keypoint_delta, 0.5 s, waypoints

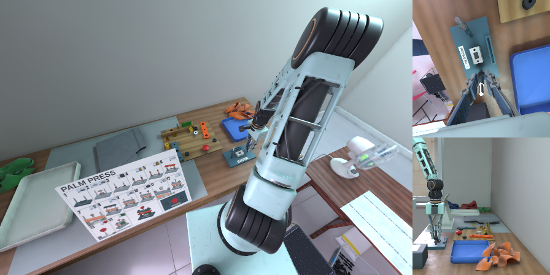R 252 660 467, 0 100 0, -39 0 92, 21. Base. Camera 736, 0 78 63, 100 0 0

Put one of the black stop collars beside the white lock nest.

R502514500492500519508500481 B500500500
